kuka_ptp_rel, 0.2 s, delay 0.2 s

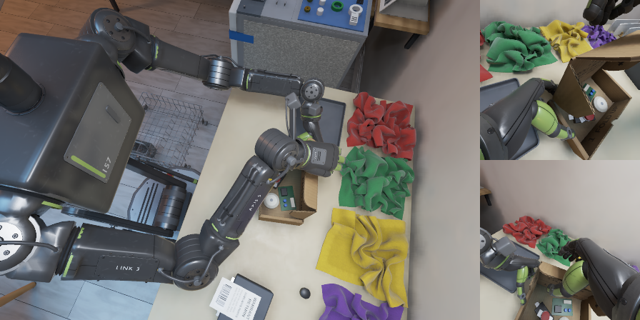R joints 59 0 -50 86 23 -83 64, 563 111 1015, 5 37 -93, 100 1 5, 68, tips 15 5 124, 21 88 125, 4 88 125, -13 89 121, -27 88 109. L joints 41 23 -22 64 72 -82 9, 542 151 859, -46 -58 -67, -89 34 32, 85, tips 15 4 124, 24 -96 125, 6 -96 125, -10 -41 66, -22 -39 60. Torso joints 443. Base. Camera 423 -176 1615, -8 36 -93, 98 18 -1

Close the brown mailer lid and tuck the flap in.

R: PTP_REL {A1 0.00, A2 -0.02, A3 0.19, A4 -0.60, A5 1.06, A6 -0.17, A7 -0.76}
L: GRIP(69.0)
